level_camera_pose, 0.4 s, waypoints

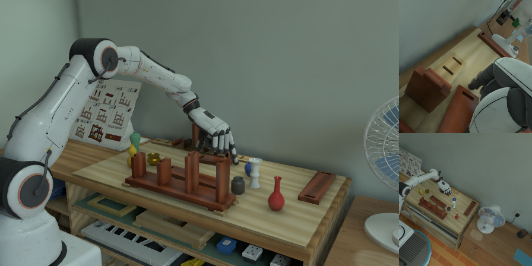R 59 447 1226, 2 100 0, 91 -2 -41, 99, tips 21 -16 175, 21 147 177, 8 62 105, -14 57 94, -30 55 85. Base. Camera 475, 0 28 96, 100 0 0
R515612556502600500591498459099t500500500i500500500m500500500r500500500l500500500 B500500500

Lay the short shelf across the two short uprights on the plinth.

R515612556502600500591498459075t500508502i500493502r500499499
